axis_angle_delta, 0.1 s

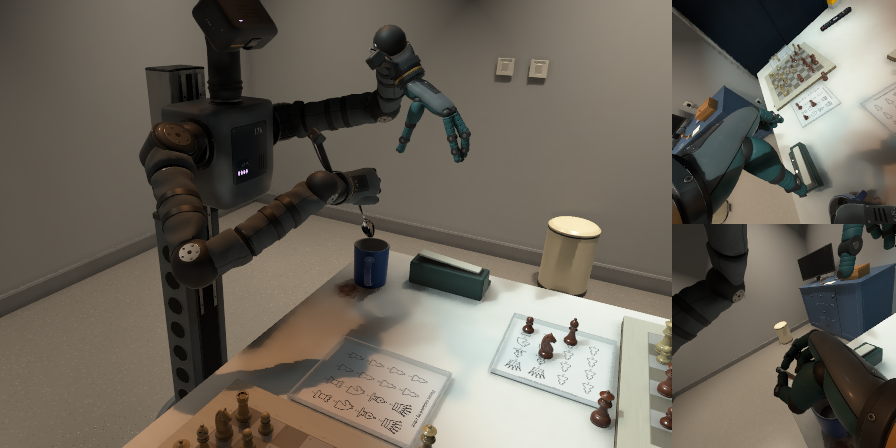R 332 88 222, -56 69 -47, 70 69 17, 0, tips 18 35 107, 20 53 108, 7 45 63, -10 42 57, -22 41 51. L 509 58 332, 0 0 -100, -100 0 0, 96, tips 15 12 123, 21 -106 124, 4 -106 125, -13 -107 122, -28 -104 102. Camera 816 -872 566, -45 81 -38, 87 49 2

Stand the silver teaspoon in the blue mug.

right position: -0.1 0.1 -0.1; rotation: 0.56 0.76 0.33 1.2; gripper: 0.0; thumb: 0.1 0.5 -0.3; index: 0.0 -0.3 -0.2; middle: 0.0 0.0 0.0; ring: 0.0 -0.1 0.0; little: 0.0 0.0 0.0
left position: 0.0 0.0 0.0; rotation: 0.00 -1.00 0.04 0.1
